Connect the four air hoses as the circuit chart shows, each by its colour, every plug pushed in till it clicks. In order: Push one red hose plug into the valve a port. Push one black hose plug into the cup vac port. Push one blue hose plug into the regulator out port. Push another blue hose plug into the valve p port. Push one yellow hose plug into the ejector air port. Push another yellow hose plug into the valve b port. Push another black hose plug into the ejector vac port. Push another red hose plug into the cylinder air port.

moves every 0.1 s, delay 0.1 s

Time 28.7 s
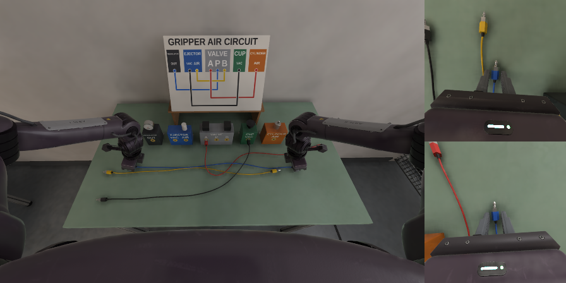C556 R595677332535594500500499400026e607564287 L407677332466594501505500600026e393563288 E500556

hold
R500499499501500500475 L500499499500500500475
hold
R500499499500500500500
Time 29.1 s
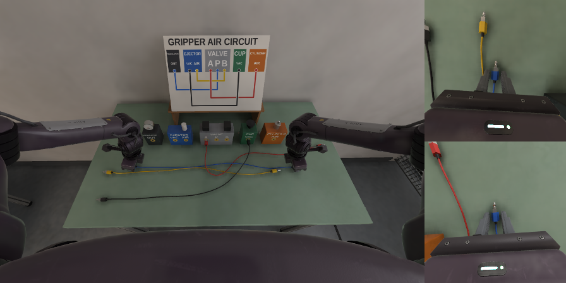C556 R595677332534594500500500400026e607564287 L406677332466594501505500600026e393563289 E500556

hold
hold
hold
hold
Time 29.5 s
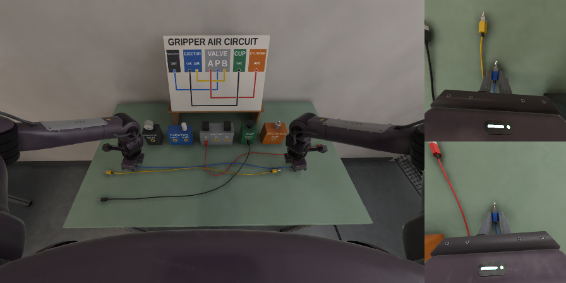C556 R595677332534594500500500400016e607564287 L406677332466594501505500600016e393563289 E500556

hold
R499494499 L501495498
R496488499500499500500 L503490498
R487480499500497500500 L507484499501503500500
R477475499500493500500 L511480500501507500500
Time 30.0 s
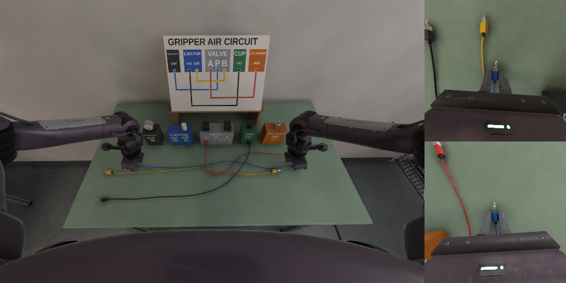C556 R594673332534594501502500400016e607563287 L407674332466594502506500600016e392562288 E500556

R463474501500486500500 L513483501500514501500
R452476502500480500500 L514488503499520501500
R446483504500477500500e478493520 L515491504500523500500e501490502
R445491504500475500500 L515491504500524499500
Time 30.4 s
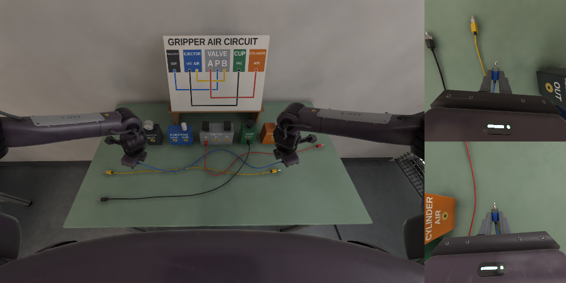C556 R576663333533594509526500403016e605559290 L414668334467594510530500595016e391559288 E500556

R446495503500474500500 L514492504500524500500
R447498502500474500500 L514493503500524500500
R449499502500474500500 L513494504500524500500
R449500502500474500500e472499516 L511496506500524500500
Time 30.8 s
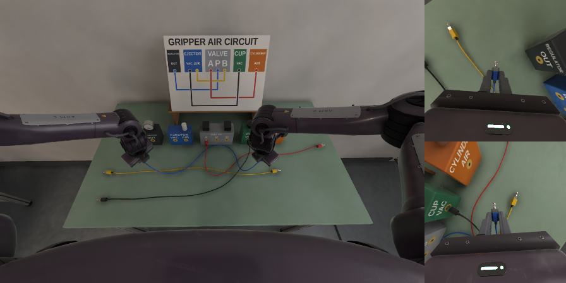C556 R552661335527594521561500421016e594558298 L420665336473594521563500578016e390554287 E500556

R449500502500474500500 L510497507501524500500e492502492
R448499503500474501500 L509499507501524499500
R447498503500475501500 L507501508500524500500
R447499503500475500500 L508501510500525500500e496502495
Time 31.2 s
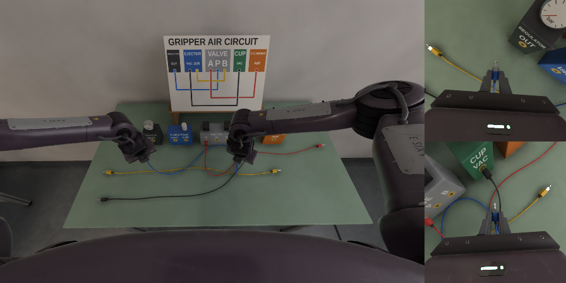C556 R529661337517594530587500452016e582558304 L424664339483594530587500550016e387554283 E500556

R450502506500475500500 L507503511500524500500e494506494
R455505511500476501500 L505504512500523500500
R469509519501479501500 L504505512500520500500
R484512524501484501500 L503504511501515500500
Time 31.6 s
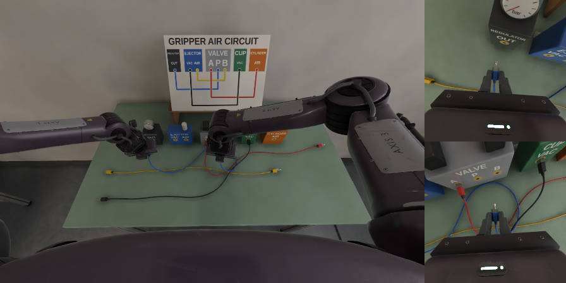C556 R507662341505594534599499487016e569559308 L427666345494594534599500516016e385555281 E500556

R495510520500490501500 L503503507500510500500
R501507512500495501500 L501501504500506500500
R501503505 L501500501500503500500
R501500500500499500500
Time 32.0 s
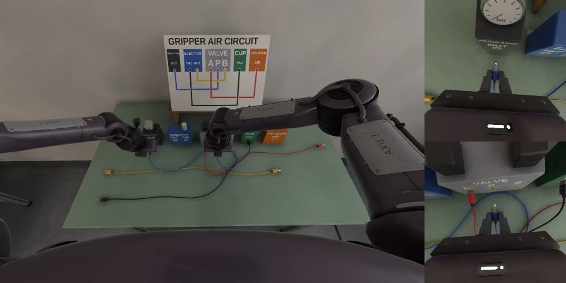C556 R505667348500594534600500501016e565560308 L427667348499594534600500502016e386555281 E500556

hold
hold
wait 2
R502499499
L502499499
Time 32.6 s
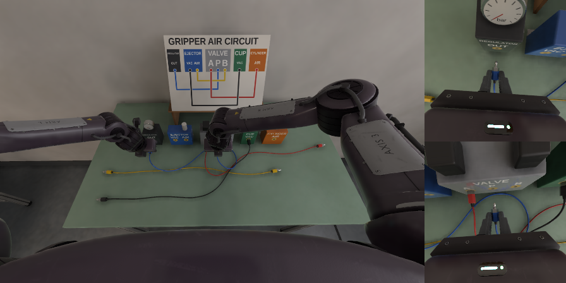C556 R505667349500594534600500501016e566560308 L427667348499594534600500502016e386555282 E500556

R502500499
hold
hold
hold
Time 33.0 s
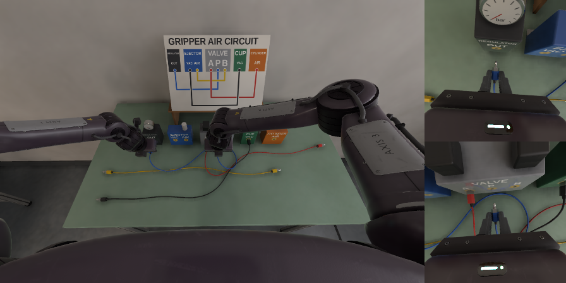C556 R505667349500594534600500501016e566560308 L427667348499594534600500502016e386555282 E500556

R500498503e494497501 L500499503
R500498509 L500499508
R500498513 L500499512
R500499514 L499499514
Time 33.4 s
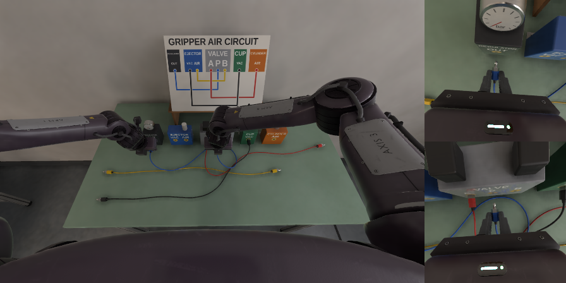C556 R505667352500594534600500501016e564560308 L427668351499594534600500502016e387555283 E500556

R500499514 L500498513
R500499512 L501498511
R501498511 L501498511
R501498511 L501499512
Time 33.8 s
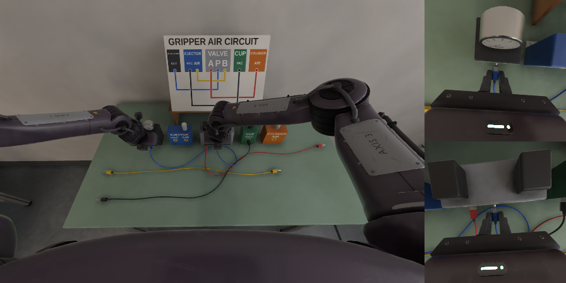C556 R504667358500594533600500502016e562560308 L427668356499594534600500502016e389556286 E500556

R501498513 L501499512501500500500
R501498514 L501499513
L501499513
L501499509
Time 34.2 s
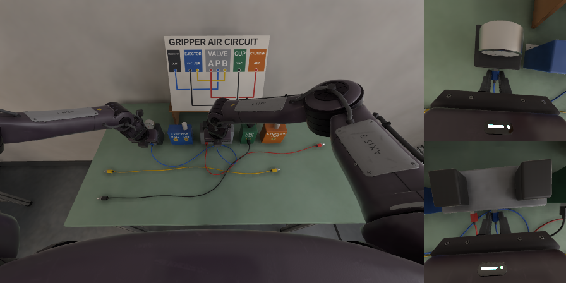C556 R504667362500595532600499502016e560561310 L427668361499595533600500501016e392557290 E500556

R501498505 L501499504
R501498501 L501499500
R501498498 L501499498
R501498496 L501499496
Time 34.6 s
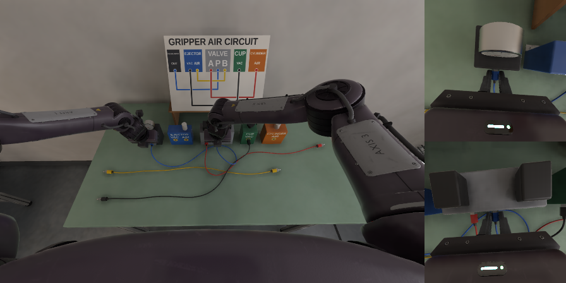C556 R504667360500594533600500502016e561561309 L427668359499594533600500501016e391557288 E500556

R501498496 L501499496
L501499496
hold
hold
R501498498
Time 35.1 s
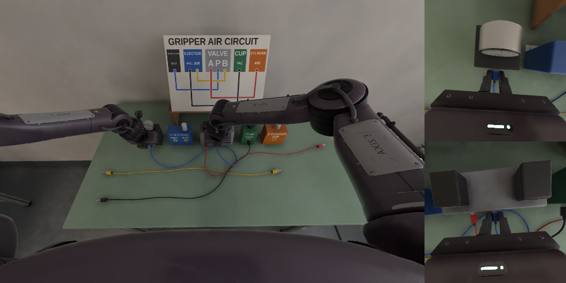C556 R504667359500594534600500501016e562560308 L427668358499594534600500502016e390556285 E500556

hold
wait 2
R501498497500500500514 L501499495500500500514
R501498497500500500511 L501499495500500500511
hold
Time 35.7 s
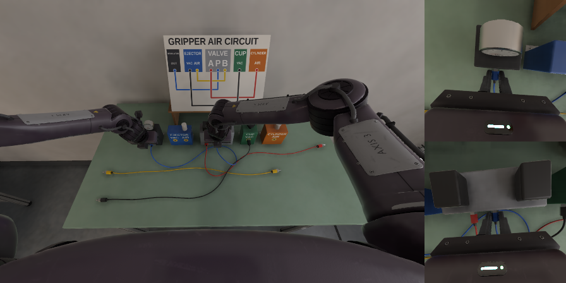C556 R504667359500594534600500501016e562560307 L427668358500594535600500502016e390556285 E500556

L501498497
hold
hold
R502498499 L501498499
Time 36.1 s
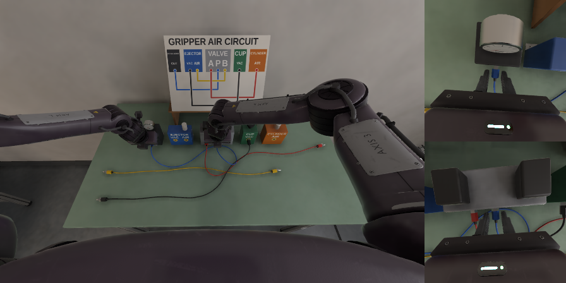C556 R504667359500594534600500501027e561560308 L427668358500594535600500502027e390556286 E500556

R501494496 L501493497
R502486490501502500500 L500485492500498500500
R506479483501505500500 L497478485500494500500
R512475477500511500500 L494476479500488500500
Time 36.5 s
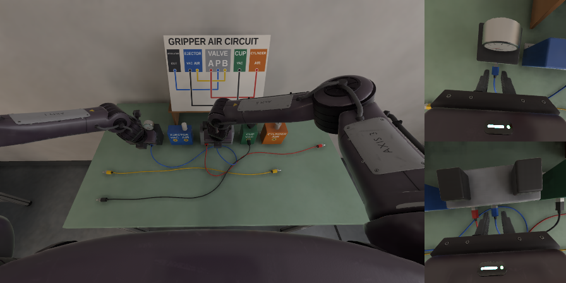C556 R505663356501594535600500499027e563559308 L427663355499594534600500504027e388555284 E500556

R520479473500519500500 L489480476500481500500
R527487474500523500500 L484487476500475501500
R534497479500525500500 L480495480500473501500
R537504484499526500500 L477501484500473500500
